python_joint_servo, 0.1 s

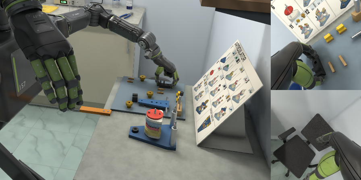R joints 149 61 -96 113 -84 114 -105, 357 -308 379, 0 0 -100, 86 -51 0, 96, tips 15 -12 123, 21 106 124, 4 106 125, -13 107 122, -28 104 102. L joints 96 79 -108 99 69 -46 35, 501 443 26, 0 0 -100, -100 -8 0, 46, tips 16 -17 124, 23 -78 125, 6 -78 125, -10 -40 60, -21 -39 54. Torso joints 380. Base. Camera 583 -726 645, -16 85 -49, 97 22 7
right.servo_j([2.596, 1.062, -1.680, 1.972, -1.461, 1.988, -1.839])
right.gripper.move(0.096)
right.move_thumb(0.015, -0.012, 0.123)
right.move_index(0.021, 0.106, 0.124)
right.move_middle(0.004, 0.106, 0.125)
right.move_ring(-0.013, 0.107, 0.122)
right.move_little(-0.028, 0.104, 0.102)
left.servo_j([1.678, 1.384, -1.878, 1.731, 1.201, -0.800, 0.605])
left.gripper.move(0.046)
left.move_thumb(0.016, -0.017, 0.124)
left.move_index(0.023, -0.078, 0.125)
left.move_middle(0.006, -0.078, 0.125)
left.move_ring(-0.010, -0.040, 0.060)
left.move_little(-0.021, -0.039, 0.054)
torso.move(0.380)
base.move(0.000, 0.000, 0.000)

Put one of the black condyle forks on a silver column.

left.servo_j([1.682, 1.385, -1.874, 1.733, 1.206, -0.808, 0.602])
left.gripper.move(0.031)
left.move_thumb(0.017, -0.041, 0.119)
left.move_index(0.022, -0.067, 0.123)
left.move_middle(0.006, -0.065, 0.122)
left.move_ring(-0.010, -0.041, 0.058)
left.move_little(-0.021, -0.039, 0.053)
